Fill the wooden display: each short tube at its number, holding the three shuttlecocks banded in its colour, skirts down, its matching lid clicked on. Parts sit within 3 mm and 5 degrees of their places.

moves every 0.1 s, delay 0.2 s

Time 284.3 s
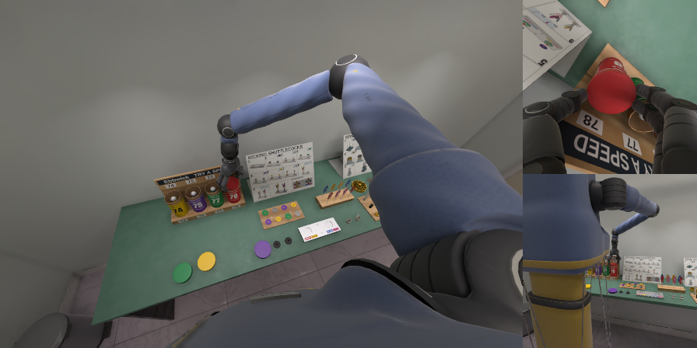C548 R455685403489599509439500421078t500451676i515551678m485551678e561551392

R499498498501501499500
hold
hold
hold
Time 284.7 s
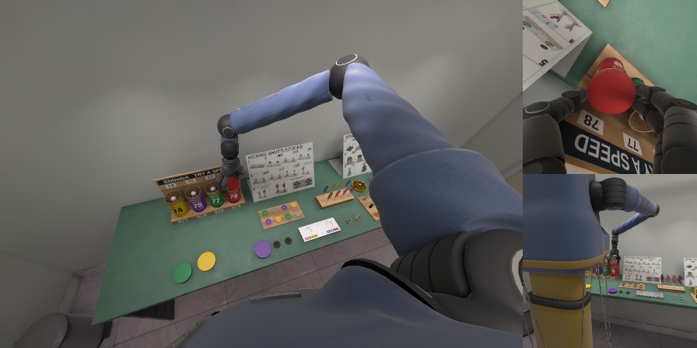C548 R455685402489599509438501421078t500451676i515551678m485551678e560551392

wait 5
R499499499
R499500499
hold
R500500498
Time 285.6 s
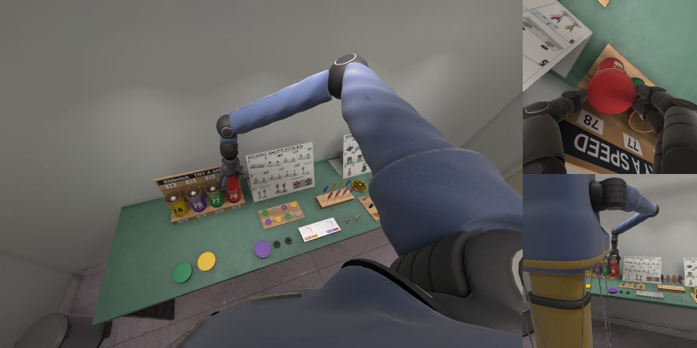C548 R455685403489599509438501421078t500451676i515551678m485551678e560551392

hold
hold
R499499499
R499500500
hold
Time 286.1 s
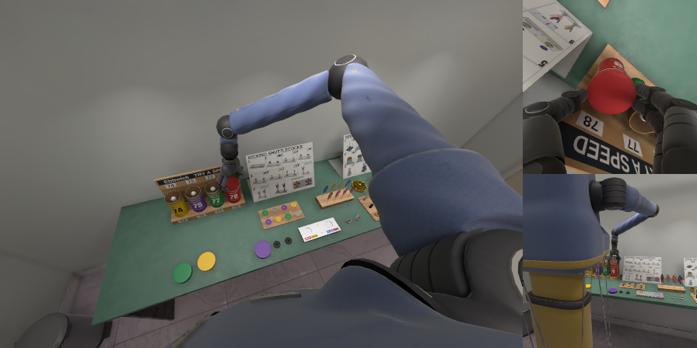C548 R455686403489599509438501421078t500451676i515551678m485551678e560552392

R499499499
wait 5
Ri500489499m500489499
R500499498t500507500i500495500m500495500
Rt500499500i500501500m500501500
Rt500498500i500502500m500502500
Rt500497500i500503500m500503500
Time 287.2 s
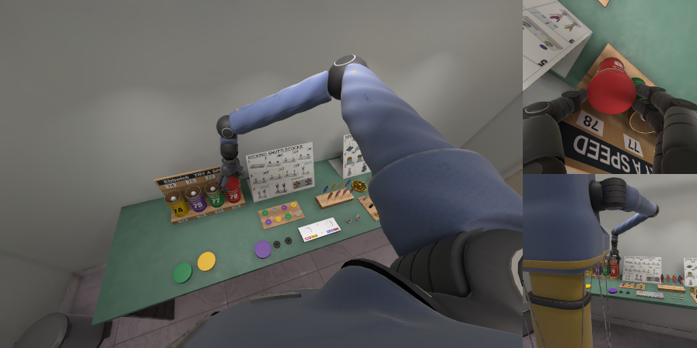C548 R455686403489599509438501421080t500449677i515553678m485552678e560552392

Rt500497500i500504500m500504500
Rt500493500i500505500m500506500
Ri500502500m500504500
R499498499t500496500m500501500
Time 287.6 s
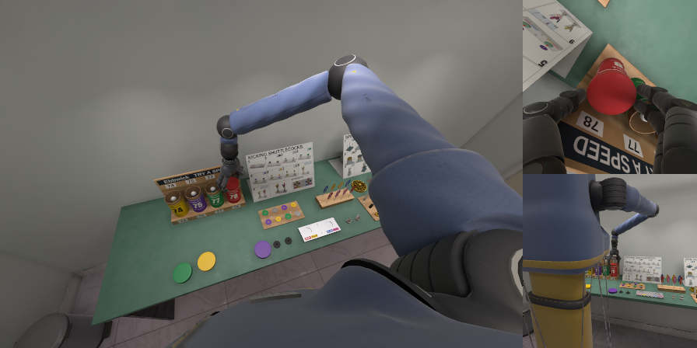C548 R455686403489599509438501421090t500444677i515557678m485557678e560552392

hold
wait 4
R500494498
R500488498
R499482499
